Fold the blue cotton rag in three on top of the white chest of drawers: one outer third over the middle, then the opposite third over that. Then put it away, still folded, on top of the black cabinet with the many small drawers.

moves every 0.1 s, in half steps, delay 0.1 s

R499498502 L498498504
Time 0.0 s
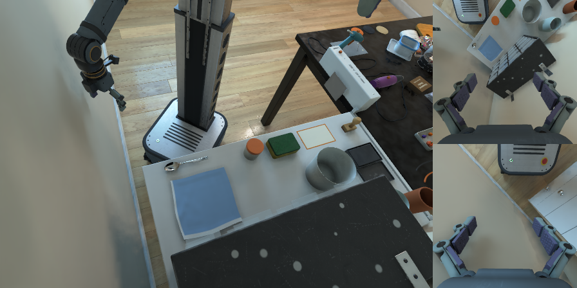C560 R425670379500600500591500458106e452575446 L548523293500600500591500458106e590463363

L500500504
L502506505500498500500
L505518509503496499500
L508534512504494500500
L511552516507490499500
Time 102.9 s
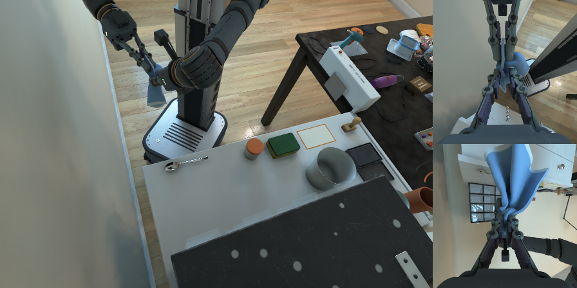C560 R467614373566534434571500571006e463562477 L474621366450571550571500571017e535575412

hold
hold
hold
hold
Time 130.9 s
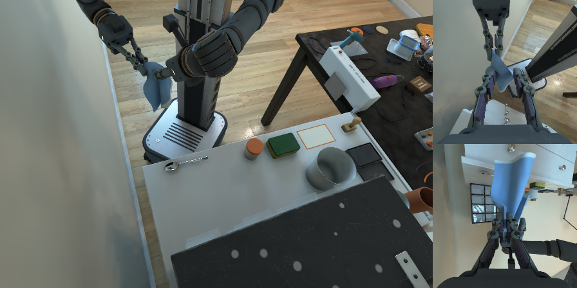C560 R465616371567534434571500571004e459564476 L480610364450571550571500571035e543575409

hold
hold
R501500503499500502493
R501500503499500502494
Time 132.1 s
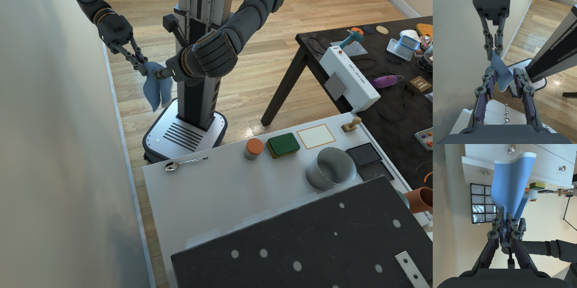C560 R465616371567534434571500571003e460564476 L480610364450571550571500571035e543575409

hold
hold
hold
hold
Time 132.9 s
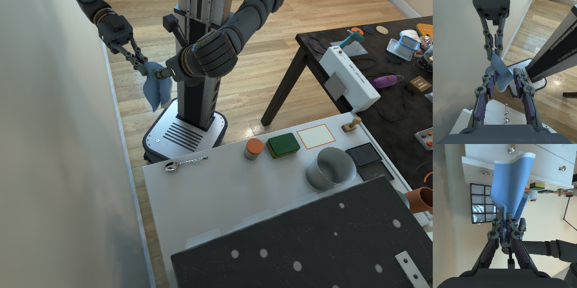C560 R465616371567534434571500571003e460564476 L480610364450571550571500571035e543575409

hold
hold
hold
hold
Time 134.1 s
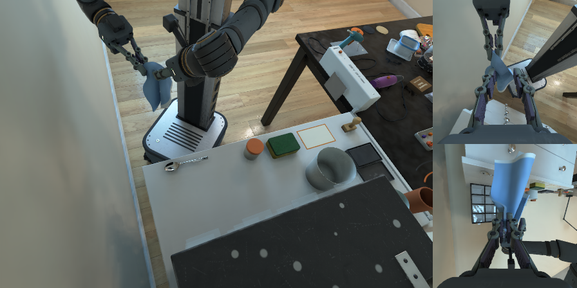C560 R465616371567534434571500571003e460564476 L480610364450571550571500571035e543575409

hold
hold
hold
hold
hold
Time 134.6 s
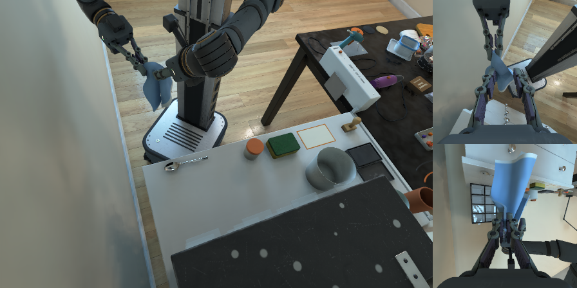C560 R465616371567534434571500571003e460564476 L480610364450571550571500571035e543575409

hold
hold
hold
hold
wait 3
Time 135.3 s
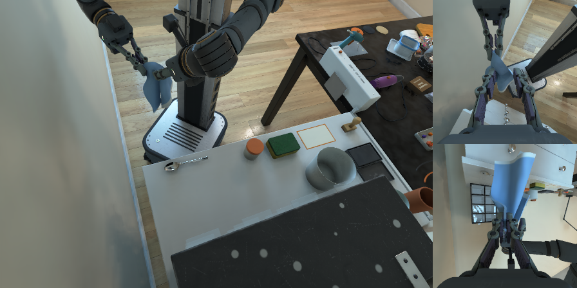C560 R465616371567534434571500571003e460564476 L480610364450571550571500571035e543575409

hold
hold
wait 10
L501498498
L504498495
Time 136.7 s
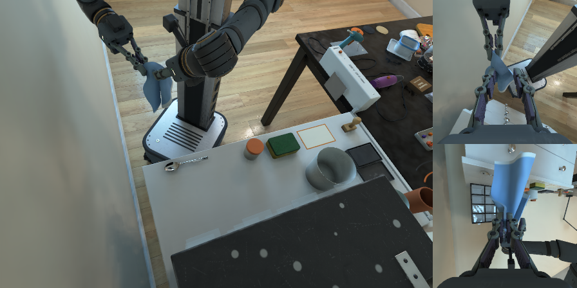C560 R465616371567534434571500571003e460564476 L480610364450571550571500571035e543575409

L506496492
L509496491
L507494490
L509496491
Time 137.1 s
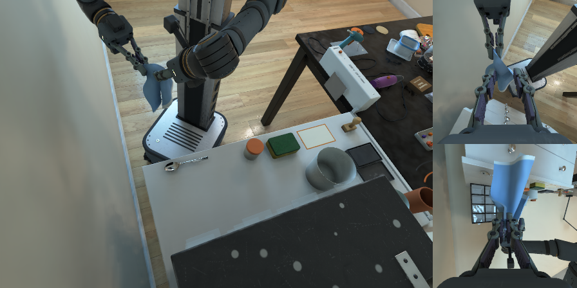C560 R465616371567534434571500571003e460564476 L481610363450571550571500571035e545575407

L509494491
L509494489
L510492487
L510492487
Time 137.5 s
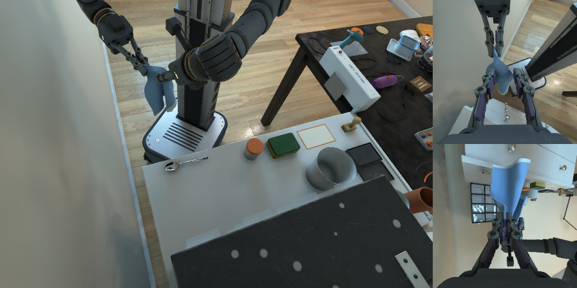C560 R465616371567534433571500571003e460564475 L482610361451571550571500570035e547575405

L508492486
R497504507502500501500 L509492484
L511492485
R496504509 L512490483
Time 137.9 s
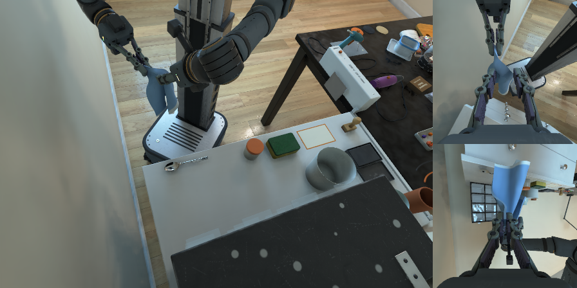C560 R465615370567533433571500571003e460564475 L483610360451571550571499570035e548575403

R501498503500500500500 L499498502500500500500
L498498505
hold
R496500505
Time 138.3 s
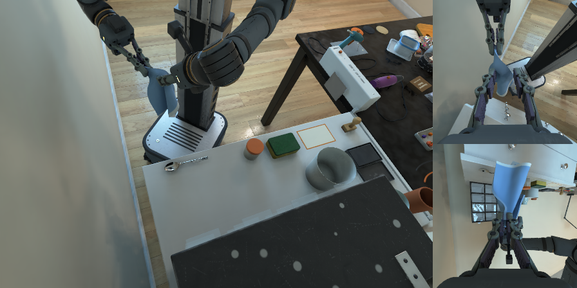C560 R466615370567533433571500571003e461564475 L483610359451571551572499570035e548575403

hold
R499500502
hold
L500496500
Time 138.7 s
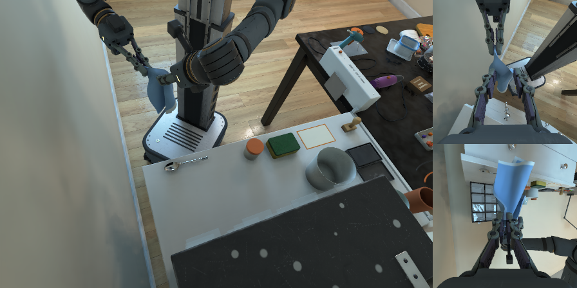C560 R465615370567533433571500571003e460564475 L483610360451571551571499570035e548575403

hold
hold
hold
hold
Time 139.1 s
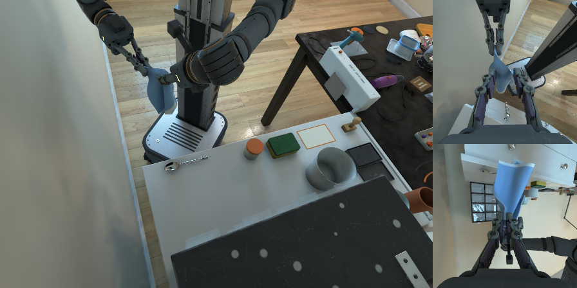C560 R465615370567533433571500571003e460564475 L483609360451571551571499570035e548575403

hold
hold
hold
hold
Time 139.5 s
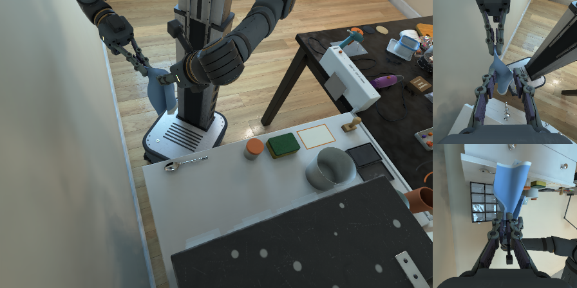C560 R465615370567533433571500571003e460564475 L483609360451571551571499570035e548575403

hold
hold
hold
hold
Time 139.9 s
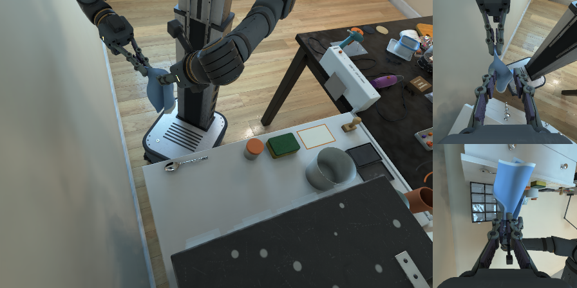C560 R465615370567533433571500571003e460564475 L483609360451571551571499570035e548575403

hold
hold
hold
hold
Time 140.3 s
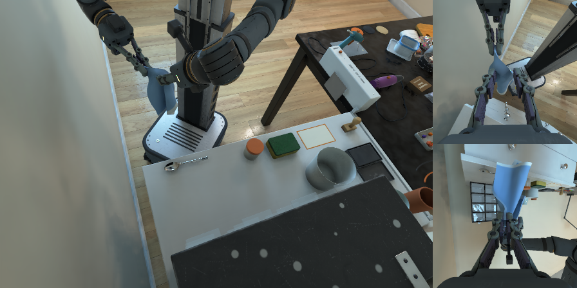C560 R465615370567533433571500571003e460564475 L483609360451571551571499570035e548575403

hold
hold
hold
hold
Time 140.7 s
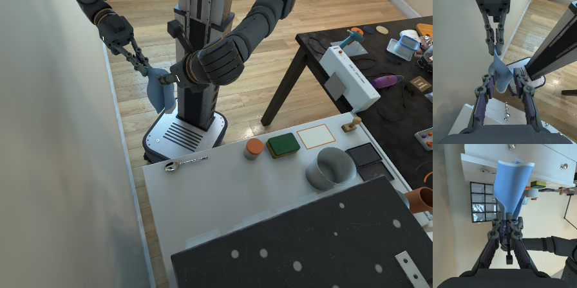C560 R465615370567533433571500571003e460564475 L483609360451571551571499570035e548575403

hold
hold
hold
L502496501499498502500
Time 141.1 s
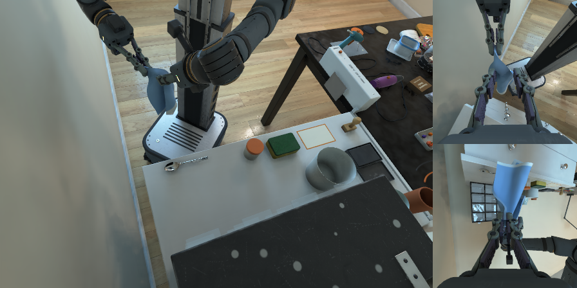C560 R465615370567533433571500571003e460564475 L483609360451571551571499570035e548575403

L503494497
L508494493
L509492489
L510494487
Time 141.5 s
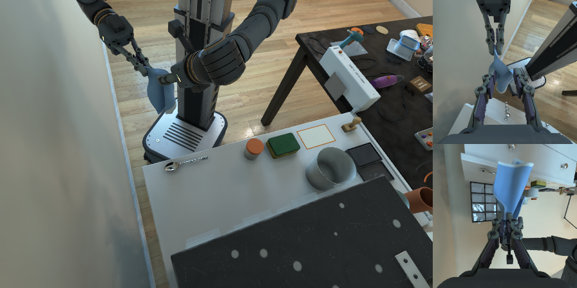C560 R465615370567533433571500571003e461564475 L483609359451571550571499570035e549575402

L511492485
L511492485
L512490483
L512490483
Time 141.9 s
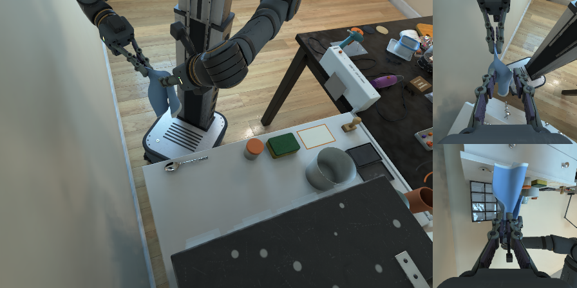C560 R466615369567532433571500571003e461564474 L485609358451571551571499570035e551575400

L513490482
L512490483497498501500
L513490482
L512490483
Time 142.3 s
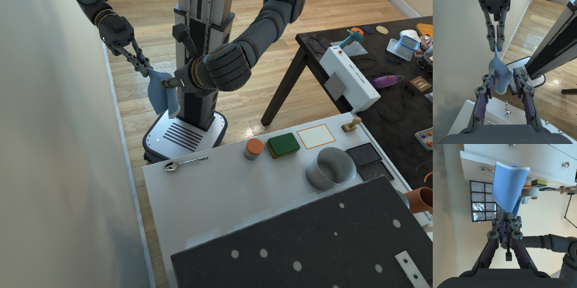C560 R466615369567532433571500571003e461564474 L486608356451571551572499570035e553574398

hold
hold
hold
hold
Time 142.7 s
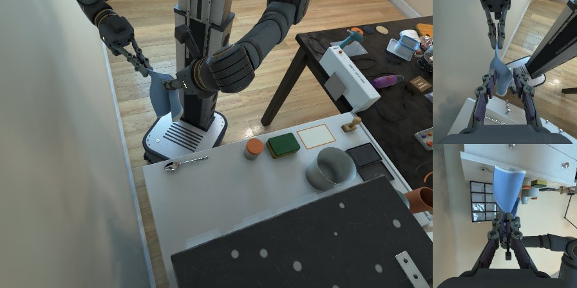C560 R466615369567532433571500571003e461564474 L487608354451571551571500570035e554574396

hold
hold
hold
hold
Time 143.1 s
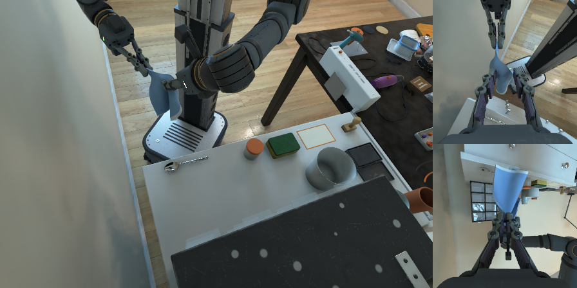C560 R466615369567532433571500571003e461564474 L487608354451571550571500570035e555574396

hold
hold
hold
hold
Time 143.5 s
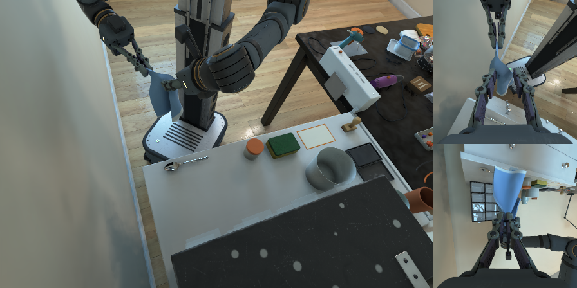C560 R466615369567532433571500571003e461564474 L487608354451571550571500570035e554574396

hold
hold
hold
hold
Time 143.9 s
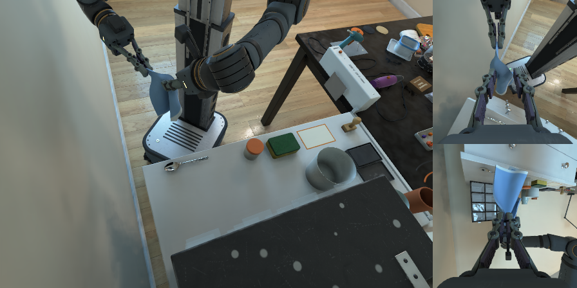C560 R466615369567532433571500571003e461564474 L487608354451571550571500570035e554574396

hold
hold
hold
hold
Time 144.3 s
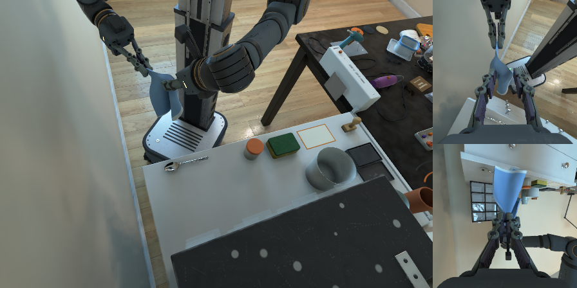C560 R466615369567532433571500571003e461564474 L487608354451571550571500570035e554574396

hold
hold
hold
hold
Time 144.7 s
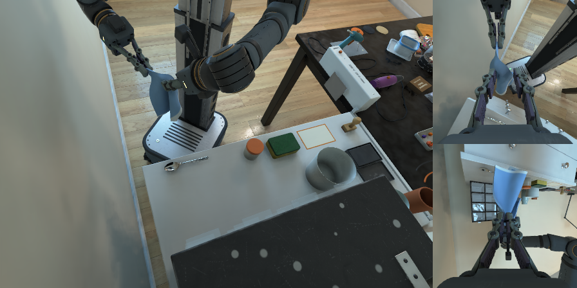C560 R466615369567532433571500571003e461564474 L487608354451571550571500570035e554574396

hold
L503498499505490494500
L502500501510480487500
L504502502514474482500
L504500502516474483500
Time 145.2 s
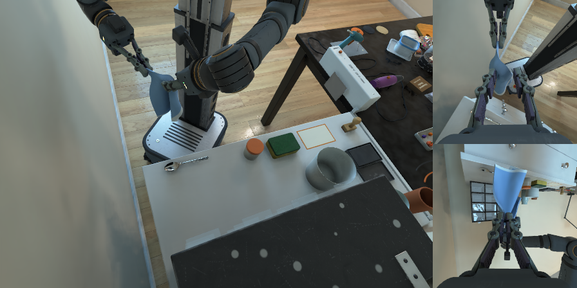C560 R466615369567533433571500571003e461564474 L487608355451571550567493574035e554574397

L504500502516474483500
L502500501517472481500
L503502499517472481500
L503502499514474482500
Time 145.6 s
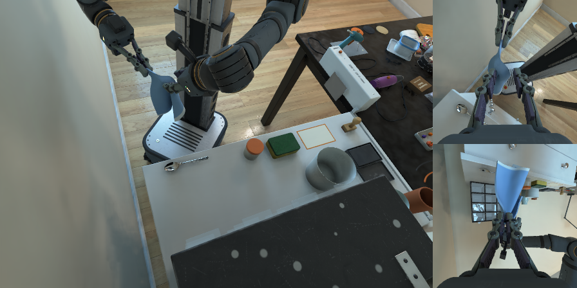C560 R466615369567533433571500571003e461564474 L487609355451571551553478582035e554574397

L503502499510482487500
hold
hold
hold
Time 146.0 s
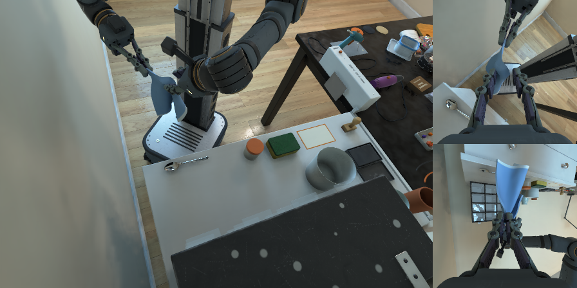C560 R466615369567533433571500571003e461564474 L487610355451571551544469585035e554574398

L503498499505488494500
L501500498510480487500
L501502498514474482500
L501504498515474481500
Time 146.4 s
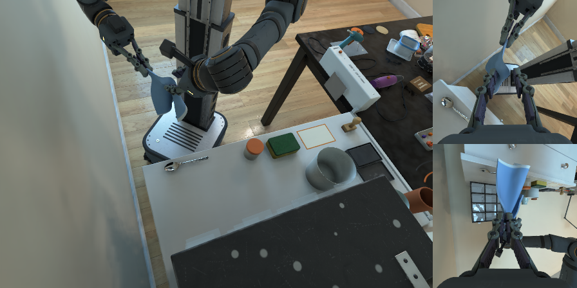C560 R466615369567533433571500571003e461564474 L487610356451571551537464586034e554574398

L502504501515474481500
L502504501515472481500
L500502500517472481500
L498502499517474481500
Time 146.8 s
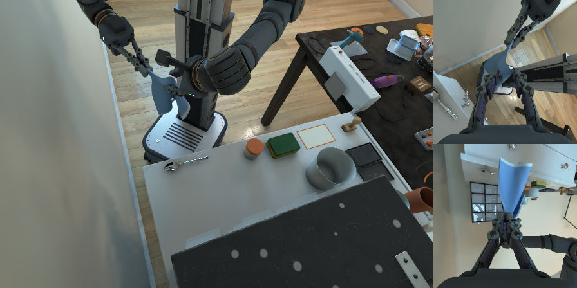C560 R466615369567533433571500571003e461564474 L486611356451571551518452586033e553574399

L500502500510482487500
hold
L503498499
hold
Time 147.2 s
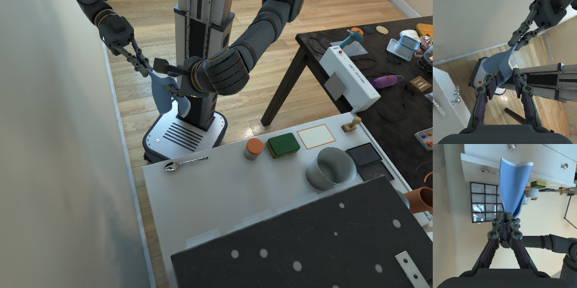C560 R466615370567533433571500571003e461564474 L486612356451571551507445583033e552574399

hold
L503498499501498498500
L503500499506490492500
L501502498511482485500
L499504497515476481500
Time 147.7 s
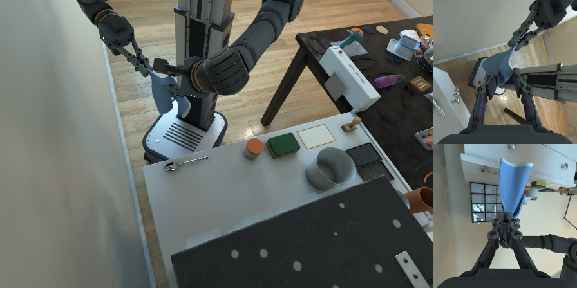C560 R466615370567533433571500571003e461564474 L486612356451571551506444583033e552574399

L498504499515474481500
L497506501517472481500
L497506501517472481500
L497506501517474481500
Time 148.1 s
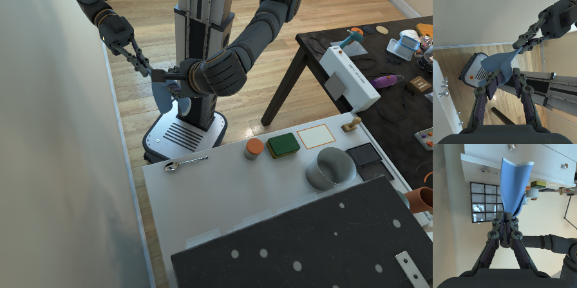C560 R466616370567533433571500571003e461564474 L485613356451571551487437576032e550575399

L496506500515476481500
L497504501510482487500
hold
hold
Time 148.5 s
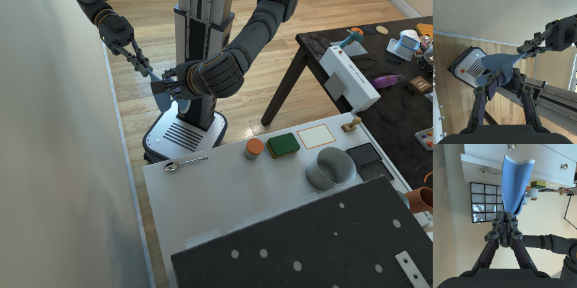C560 R465616370567533433571500571003e461564474 L484614357451571551470432567032e548575400

L503498499
hold
hold
hold
hold
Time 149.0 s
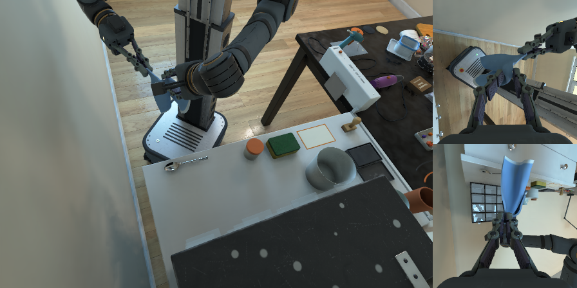C560 R465616370567533433571500571003e461564474 L484614357451571551469431566032e549575400

hold
hold
hold
hold
hold
